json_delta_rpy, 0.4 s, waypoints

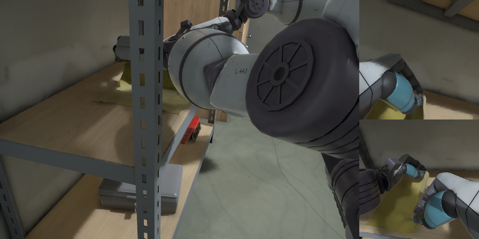R 527 -267 531, 8 55 -83, 99 -13 1, 0, tips 21 50 154, 25 66 155, 9 56 78. L 734 -259 528, 47 -69 -55, -88 -35 -31, 0, tips 21 -51 151, 25 -68 153, 9 -56 79. Camera 359 517 757, 22 -86 -45, -96 -27 4

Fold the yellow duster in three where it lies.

{"right": {"position": {"x": -0.9, "y": 33.5, "z": -15.8}, "rotation": {"roll": -0.7, "pitch": 1.1, "yaw": -0.1}, "thumb": {"thumb_x": 1.8, "thumb_y": 17.4, "thumb_z": -6.4}, "index": {"index_x": 3.0, "index_y": -18.1, "index_z": -6.8}, "middle": {"middle_x": 0.0, "middle_y": -0.3, "middle_z": 0.2}}, "left": {"position": {"x": 2.2, "y": 30.5, "z": -15.3}, "rotation": {"roll": 1.0, "pitch": 2.9, "yaw": 5.4}, "thumb": {"thumb_x": 1.1, "thumb_y": -5.3, "thumb_z": -1.9}, "index": {"index_x": 0.8, "index_y": 6.2, "index_z": -2.1}, "middle": {"middle_x": 0.0, "middle_y": 0.0, "middle_z": 0.2}}}
